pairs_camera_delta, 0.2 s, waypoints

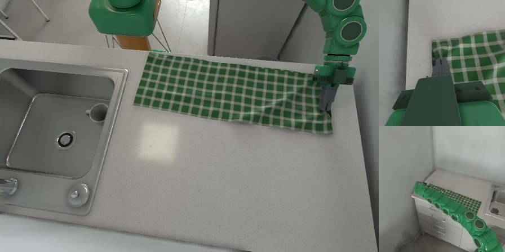R 426 -63 673, -5 94 33, -99 -10 12, 3. Camera 1564, -5 -35 -93

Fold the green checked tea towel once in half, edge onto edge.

position x=+5 y=-2 z=-8 grip=+17
